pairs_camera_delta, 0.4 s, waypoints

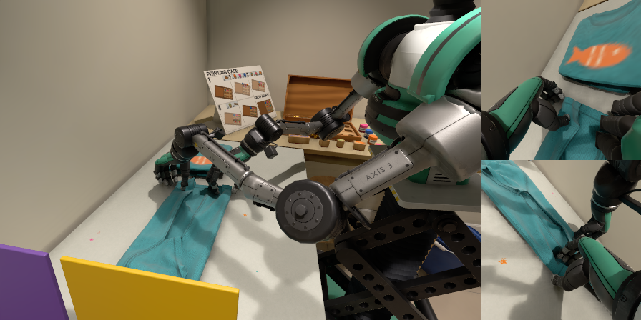R -45 88 732, -12 88 45, -98 -3 -21, 36, tips 15 21 124, 21 72 126, 4 72 125, -13 72 122, -27 75 109. L -188 71 749, -5 88 47, 71 36 -61, 35, tips 15 -22 124, 21 -71 125, 4 -72 125, -12 -72 121, -27 -74 109. Base. Camera 438, 5 -88 -47

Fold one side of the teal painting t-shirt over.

R: position x=+0 y=+3 z=+2 rotation rx=+0.1 ry=+0.1 rz=-0.1 grip=-36 thumb thumb_x=+3 thumb_y=+29 thumb_z=-8 index index_x=+0 index_y=-17 index_z=-4 middle middle_x=+0 middle_y=-10 middle_z=-2 ring ring_x=+0 ring_y=-8 ring_z=+0 little little_x=+0 little_y=-9 little_z=+0 | L: position x=+0 y=+4 z=+2 rotation rx=+0.1 ry=+0.0 rz=+0.0 grip=-16 thumb thumb_x=+1 thumb_y=-13 thumb_z=-2 index index_x=+0 index_y=+8 index_z=-1 middle middle_x=+0 middle_y=+4 middle_z=+0 ring ring_x=+0 ring_y=+6 ring_z=+0 little little_x=+0 little_y=+6 little_z=+0 | base forward=+0 left=+0 turn_left=+0.0
